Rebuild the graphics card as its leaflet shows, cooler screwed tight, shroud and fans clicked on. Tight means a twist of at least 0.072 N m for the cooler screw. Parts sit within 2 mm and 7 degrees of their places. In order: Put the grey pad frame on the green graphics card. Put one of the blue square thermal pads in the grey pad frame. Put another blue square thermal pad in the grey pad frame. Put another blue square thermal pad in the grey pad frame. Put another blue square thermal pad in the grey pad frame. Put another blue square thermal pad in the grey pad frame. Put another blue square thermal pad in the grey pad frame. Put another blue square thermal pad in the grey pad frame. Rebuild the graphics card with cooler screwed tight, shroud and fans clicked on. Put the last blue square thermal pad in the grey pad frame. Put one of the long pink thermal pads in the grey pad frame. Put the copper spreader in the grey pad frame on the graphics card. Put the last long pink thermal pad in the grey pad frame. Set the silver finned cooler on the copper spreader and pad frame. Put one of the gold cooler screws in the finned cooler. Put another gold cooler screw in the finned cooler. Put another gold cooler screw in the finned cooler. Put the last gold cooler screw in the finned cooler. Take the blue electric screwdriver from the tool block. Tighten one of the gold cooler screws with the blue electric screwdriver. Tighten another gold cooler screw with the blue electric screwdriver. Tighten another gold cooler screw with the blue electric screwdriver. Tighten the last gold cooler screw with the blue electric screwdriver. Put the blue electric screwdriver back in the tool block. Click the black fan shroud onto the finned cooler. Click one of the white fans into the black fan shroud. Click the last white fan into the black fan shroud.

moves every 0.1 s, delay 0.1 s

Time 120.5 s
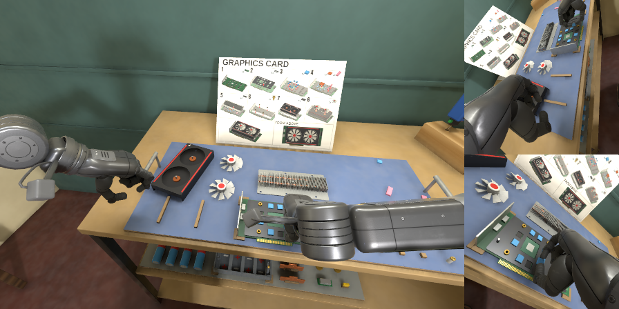C543 R528618314500600501515499599003t518534607i518558608m507545563r490543556l478542551e603559284 L443597324500600500415500447009t517471607i518435608m507457574r490460566l478461560e367556257

R500508498
hold
hold
hold
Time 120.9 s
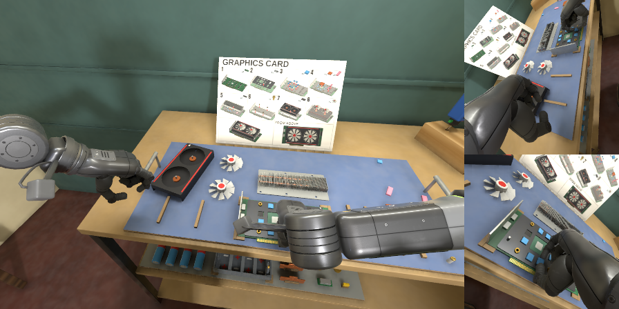C543 R527621313499600501515499599003t518534607i518558608m507545563r490543556l478542551e603561284 L443597324500600500415500447009t517471607i518435608m507457574r490460566l478461560e367556257

hold
hold
R501499499500501500500
R502499499
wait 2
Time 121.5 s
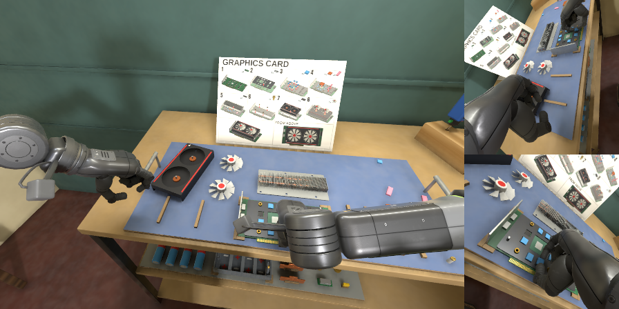C543 R527621313500600501516499599003t518534607i518558608m507545563r490543556l478542551e603561284 L443597324500600500415500447009t517471607i518435608m507457574r490460566l478461560e367556257

hold
R502501499500499500500
R503503499
R502504499
R501504500
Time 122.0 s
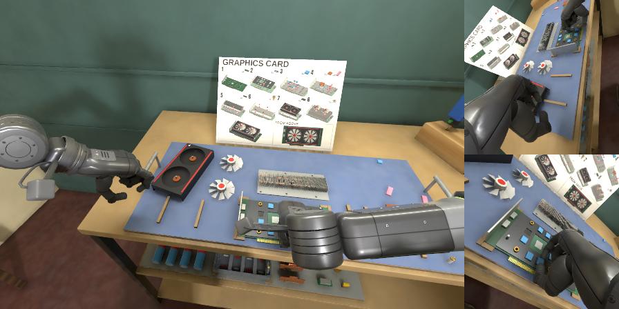C543 R528622313500600501515499599003t518534607i518558608m507545563r490543556l478542551e603562283 L443597324500600500415500447009t517471607i518435608m507457574r490460566l478461560e367556257

R501503500
hold
R501500499
hold
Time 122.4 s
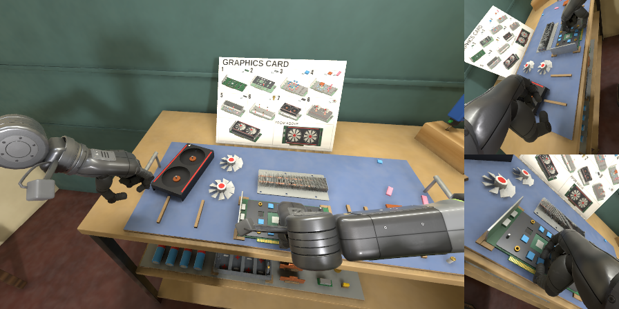C543 R528623313500600501515499599003t518534607i518558608m507545563r490543556l478542551e604562283 L443597324500600500415500447009t517471607i518435608m507457574r490460566l478461560e367556257

hold
hold
R500500499
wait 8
Rt500503499i501496498
Rt501500500i500499500
R500499499t500499500i500501500
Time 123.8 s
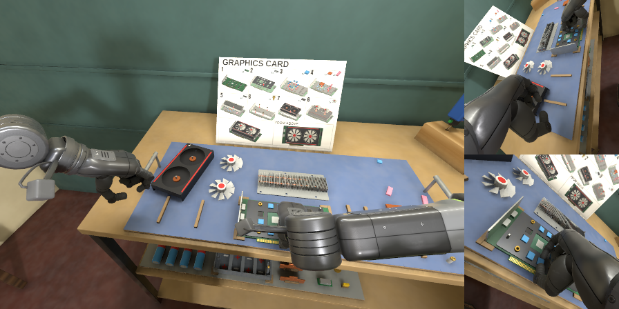C543 R527623313500600501515499599003t518534607i518558608m507545563r490543556l478542551e603562283 L443597324500600500415500447009t517471607i518435608m507457574r490460566l478461560e367556257

R500499500
Rt500499500i500501500
R501499498i500502500m500500502r500499501l500499501
R501498496m500499502r500499502
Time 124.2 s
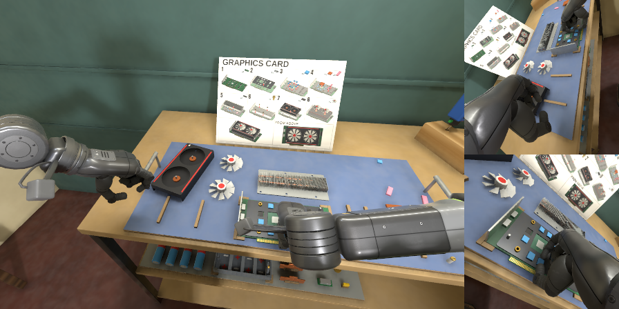C543 R527623313500600501515499599004t518533607i518559608m507545563r490543556l478542551e603562283 L443597324500600500415500447009t517471607i518435608m507457574r490460566l478461560e367556257

R501498497t500501500m500499505r500500503l500499502
R500497499t499497500i499504500m500500506r500499503l501498503
R500494500m500500506r500497504l501499505
R501490500t500497500m500500506r500499506
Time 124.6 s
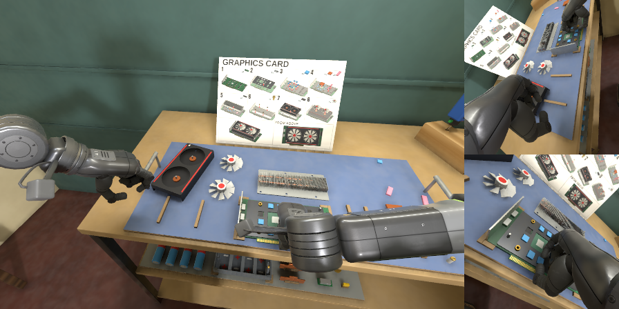C543 R527622313500600501515499599008t517531607i518564608m507544569r490541560l479539555e603562283 L443597324500600500415500447009t517471607i518435608m507457574r490460566l478461560e367556257

R501485500r500500505l500500503
R501485500m500500503l500500502
Rr500500502l500500502
R501497499
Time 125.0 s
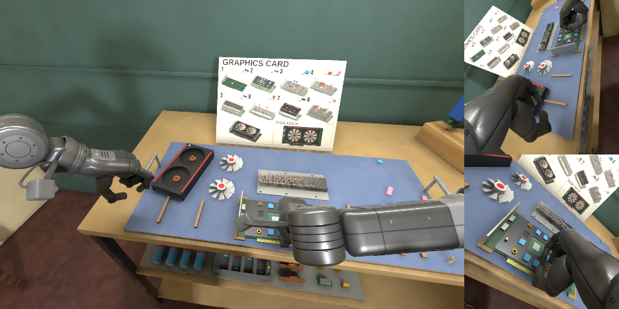C543 R527618313500600501515499599010t518530607i517565608m507544574r490540565l479539558e604560283 L443597324500600500415500447009t517471607i518435608m507457574r490460566l478461560e367556257

hold
hold
R497499500t500501499i500498499e496496503
R493499500t500504498i501496498m500500499r500500499l500500499
R487502501500499500500t500501499i500499499m499500500r499500500l501500500
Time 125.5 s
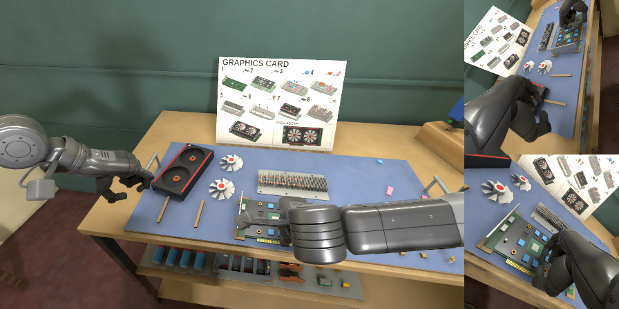C543 R526618313500600501515499599008t518531606i518563607m507544574r490540566l478539559e602559284 L443597324500600500415500447009t517471607i518435608m507457574r490460566l478461560e367557257

R485506501t500503499i500497499m500500499r500500499l501500499
R489508501t500504499i500496499m500500497r500500497l500500497
R495507500i501496499l500500497
R499505500t500498501i500501501m500500502r500500502l500500502
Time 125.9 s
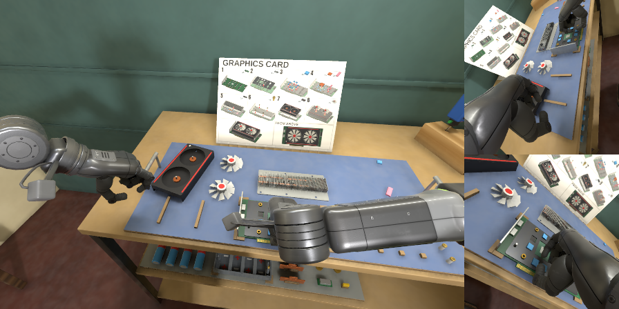C543 R522620314500600501514500599003t518534605i518560606m506544571r490540564l479539557e598561287 L443597324500600500415500447009t517471607i518435608m507457574r490460566l478461560e367557257

Rt500497502m500500502r500500502l500500502
R501499499m500500502r500500502
Rm500500501r500500501l500500501
hold
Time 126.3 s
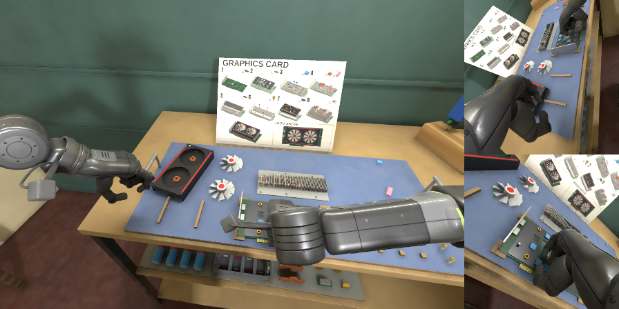C543 R521621314500600501514499599006t518532606i518562608m506543573r490540566l478539559e598562287 L443597324500600500415500447009t517471607i518435608m507457574r490460566l478461560e367557257

R501501499
R501503499
R501505499
R501504500
R501502499
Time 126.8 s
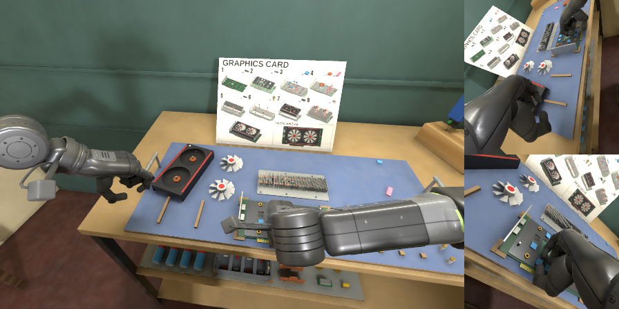C543 R522623314500600501514499599006t518532606i518562608m506543574r490540566l478539560e598563287 L443597324500600500415500447009t517471607i518435608m507457574r490460566l478461560e367557257

R500500497
hold
R500499497
R501499497
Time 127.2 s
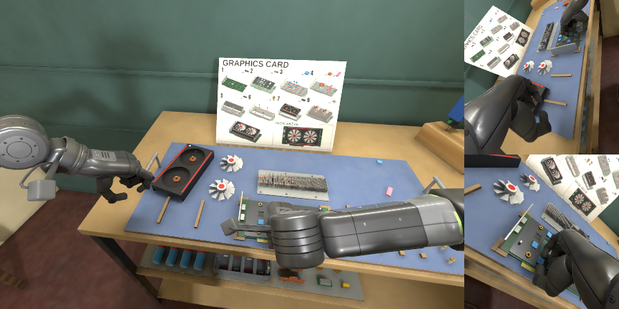C543 R521623314500600501514499599006t518532606i518562608m506543574r490540566l478539560e598563287 L443597324500600500415500447009t517471607i518435608m507457574r490460566l478461560e367557257

hold
R501498499
R501496501
R501490501
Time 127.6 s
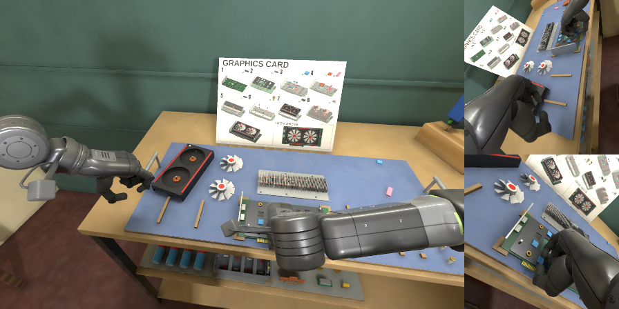C543 R521623313500600501514499599006t518532606i518562608m506543574r490540566l478539560e598563287 L443597324500600500415500447009t517471607i518435608m507457574r490460566l478461560e367557257

R501484499
R500484498e500489502
R500490498
hold
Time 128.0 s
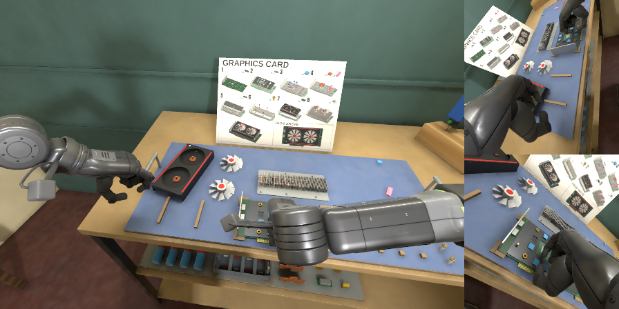C543 R521618313500600501514499599006t518532606i518562608m506543574r490540566l478539560e598559287 L443597324500600500415500447009t517471607i518435608m507457574r490460566l478461560e367557257

hold
hold
R501497502t500505500i500495500
R501496507
R500496515
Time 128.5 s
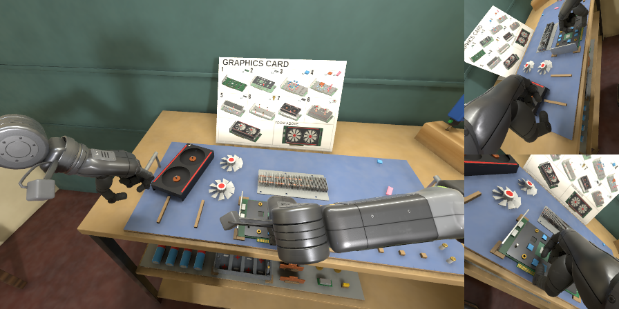C543 R521617314500600501514499599001t518535607i518558608m506543574r490540566l478539560e598559287 L443597324500600500415500447009t517471607i518435608m507457574r490460566l478461560e367556257

R500498523i501495500
R499499531t500501500i501495500
R499500536t500501500i501495500e494497504
R499503533t500502500i500496500e493498504
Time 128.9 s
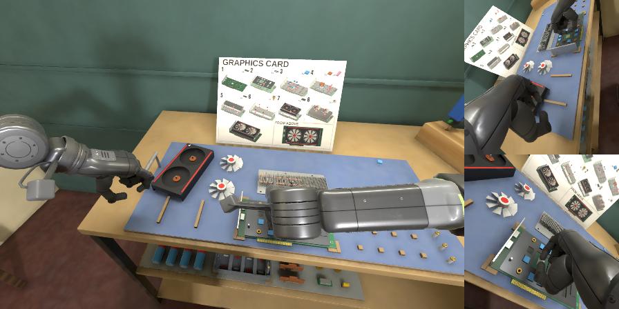C543 R521617324500600500514500599000t518537607i519554608m506543574r490540566l478539560e597558288 L443597324500600500415500447009t517471607i518435608m507457574r490460566l478461560e367557257

R499506526t500504500i500498500
R500509514t500504500
R501509505t500505500
R501505500t500502498i500497498r500500499
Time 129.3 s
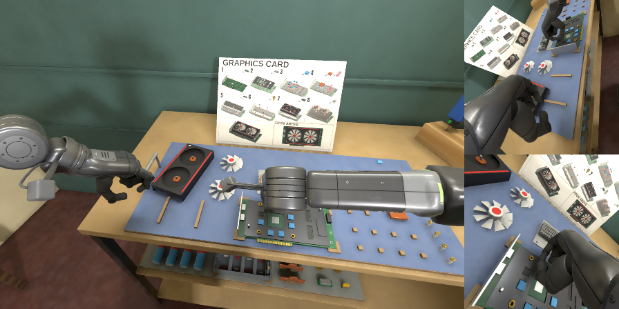C543 R521620333500600500514500599000t518540607i519552609m506543574r490540566l478539560e595560289 L443597324500600500415500447009t517471607i518435608m507457574r490460566l478461560e367556257

Rt501504497i501494497m500500497r500500497l501500498
Rt501505496i502493496l501500497
R500499499i501494497m500500497r500500497
Rm500500497r500500497l501500497
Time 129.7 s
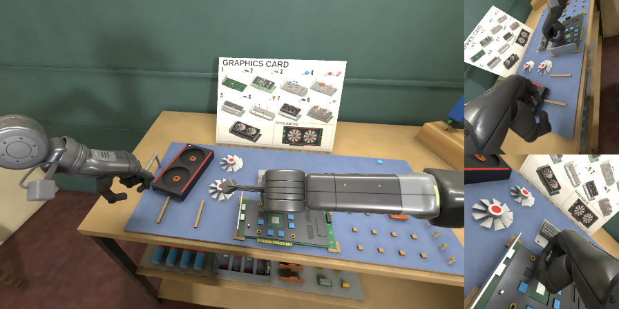C543 R521621333500600501514499599000t518540606i521550608m507543571r490540563l479539557e595560289 L443597324500600500415500447009t517471607i518435608m507457574r490460566l478461560e367556257

R500501499m500500497r500500497
R501503500i501495497m500500497r500500497l500500498
R501505500m500500497r500500497l500500498
R501504499m500500497l500500498
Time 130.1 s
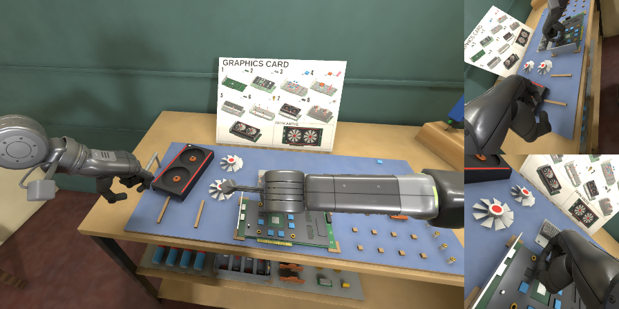C543 R520622334500600501514499599000t518540606i519550608m507543568r490540560l479539555e594561289 L443597324500600500415500447009t517471607i518435608m507457574r490460566l478461560e367556257

R501502498m500500497r500501498l500501498
R502500498m500500497l500501498
R503500499m500501498r499501498
R504500499r499501499l500501499
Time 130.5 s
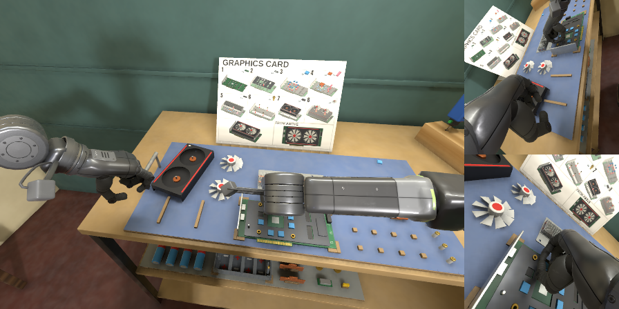C543 R521623333500600501514499599000t518540606i519550608m507544564r491541558l479540552e595562288 L443597324500600500415500447009t517471607i518435608m507457574r490460566l478461560e367556257

R503499499m500501499l500501499
Rr500502499l500501499
R500497499
R499495499
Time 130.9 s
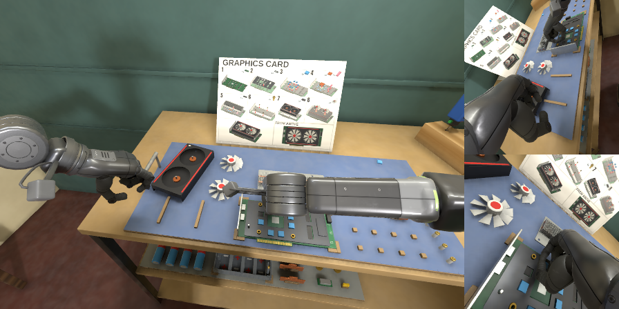C543 R521623333500600501514499599000t518540606i519550607m507545563r490543556l478542551e595562288 L443597324500600500415500447009t517471607i518435608m507457574r490460566l478461560e367556257

R499490499t501504498i501497498m500500501l500500501
R501484499t500499499i500503499m500499505r500499502l501499503
R503484499t500493500i499510500m500499510r500498507l501498507
R502490499t500490502i498512501m499500508r500498505l500499505
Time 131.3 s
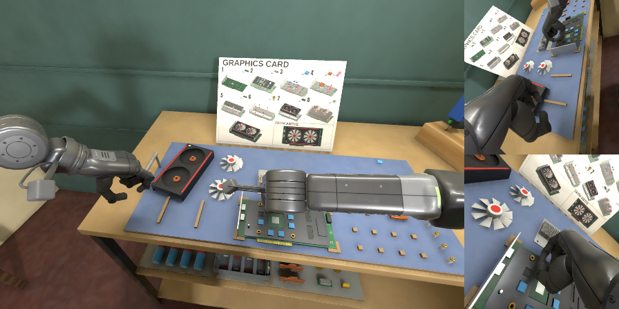C543 R521618333500600501514499599000t517539606i519554607m507544568r490541559l479540554e596559288 L443597324500600500415500447009t517471607i518435608m507457574r490460566l478461560e367556257

Rt500492502i498509501m499500506r500499503l500499503
Rt500496500r500500502l500500502
Rm500500502
R502497499t500498499i500502500r500500502l500500502
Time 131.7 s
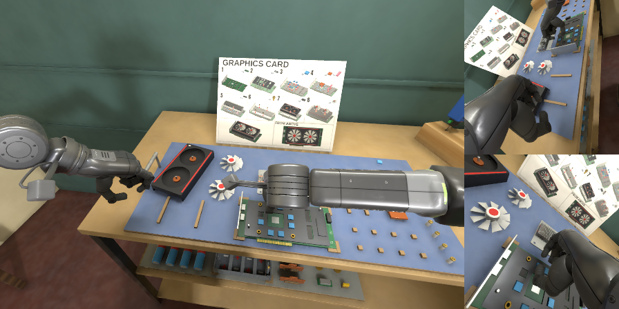C543 R521618333500600501514499599007t517531607i518563608m506544574r490541563l479540558e596559288 L443597324500600500415500447009t517471607i518435608m507457574r490460566l478461560e367556257

R506492501501502500500t500497500i500503500r500500502e503494499
R513487504501505500500r500500502e505490498
R525489510500509500500r500500502e511492494
R537494515500512500500e516496490
